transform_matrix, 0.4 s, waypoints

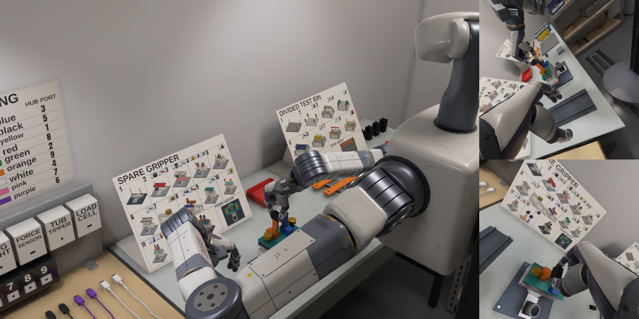R 481 28 180, -1 0 -100, 100 -3 -1, 9, tips 15 29 124, 15 60 126, 7 45 63, -10 42 56, -22 42 50. L 415 297 168, 0 0 -100, -8 100 0, 67, tips 15 -6 124, 24 -88 126, 7 -88 126, -10 -40 66, -22 -39 59. Base. Camera -325 947 1059, 63 -60 -50, -69 -72 0
right matrix: 0.032 0.999 -0.006 0.481 0.999 -0.032 -0.003 0.028 -0.004 -0.006 -1.000 0.180; gripper: 0.009; thumb: 0.015 0.029 0.124; index: 0.015 0.060 0.126; middle: 0.007 0.045 0.063; ring: -0.010 0.042 0.056; little: -0.022 0.042 0.050
left matrix: -0.996 -0.085 0.000 0.415 -0.085 0.996 -0.001 0.297 0.000 -0.001 -1.000 0.168; gripper: 0.067; thumb: 0.015 -0.006 0.124; index: 0.024 -0.088 0.126; middle: 0.007 -0.088 0.126; ring: -0.010 -0.040 0.066; little: -0.022 -0.039 0.059
base: 0.000 0.000 0.000

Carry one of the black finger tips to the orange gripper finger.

right matrix: 0.024 1.000 -0.006 0.481 1.000 -0.024 -0.003 0.028 -0.004 -0.006 -1.000 0.178; gripper: 0.000; thumb: 0.020 0.064 0.109; index: 0.022 0.028 0.108; ring: -0.010 0.041 0.057; little: -0.021 0.041 0.051
left matrix: -0.996 -0.085 0.002 0.416 -0.085 0.996 -0.003 0.297 -0.002 -0.003 -1.000 0.168; index: 0.024 -0.088 0.125; middle: 0.007 -0.089 0.126
